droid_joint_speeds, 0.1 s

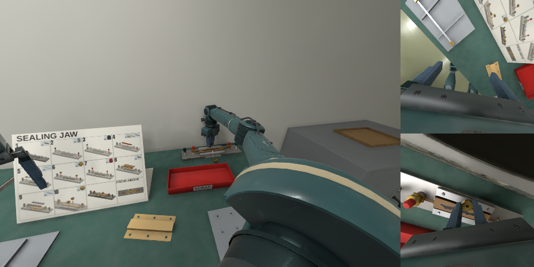R joints 75 62 -68 37 78 -90 -21, 468 -644 879, -1 -1 -100, -10 -100 1, 24. L joints 113 17 -92 79 -69 98 -117, 479 43 1088, 0 0 -100, 0 -100 0, 110. Torso joints 356. Base. Head -51 28. Camera 86 -71 1312, 55 -69 -47, -78 -63 0

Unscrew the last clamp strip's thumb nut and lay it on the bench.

[-0.02, -0.01, 0.05, 0.00, -0.04, -0.01, -2.21, 0.83, 0.00, 0.00, 0.00, 0.00, 0.00, 0.00, 0.00, 0.00, 0.000, 0.000, 0.000, 0.00, 0.00, 0.00]
